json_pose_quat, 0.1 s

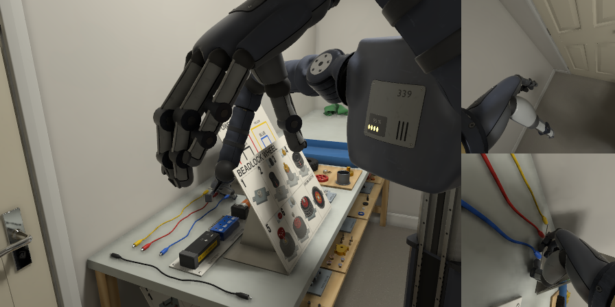R 145 -689 1, -59 -19 -78, 30 -95 0, 8, tips 17 31 106, 18 63 108, 6 43 74, -10 40 66, -21 39 59. L 575 237 502, 0 0 -100, -100 0 0, 96, tips 15 12 123, 21 -106 124, 4 -106 125, -13 -107 122, -28 -104 102. Camera 718 513 600, -42 -86 -31, -89 45 -4
{"right": {"position": [0.145, -0.689, 0.001], "rotation": [0.051, 0.934, 0.142, -0.325], "gripper": 0.008, "thumb": [0.017, 0.031, 0.106], "index": [0.018, 0.063, 0.108], "middle": [0.006, 0.043, 0.074], "ring": [-0.010, 0.040, 0.066], "little": [-0.021, 0.039, 0.059]}, "left": {"position": [0.575, 0.237, 0.502], "rotation": [0.000, 0.707, -0.707, 0.000], "gripper": 0.096, "thumb": [0.015, 0.012, 0.123], "index": [0.021, -0.106, 0.124], "middle": [0.004, -0.106, 0.125], "ring": [-0.013, -0.107, 0.122], "little": [-0.028, -0.104, 0.102]}}

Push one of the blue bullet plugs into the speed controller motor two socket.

{"right": {"position": [0.145, -0.689, 0.000], "rotation": [0.050, 0.934, 0.143, -0.325], "gripper": 0.006, "thumb": [0.017, 0.034, 0.106], "index": [0.018, 0.060, 0.108], "ring": [-0.009, 0.040, 0.066]}, "left": {"position": [0.575, 0.236, 0.502], "rotation": [0.000, 0.708, -0.706, 0.000]}}
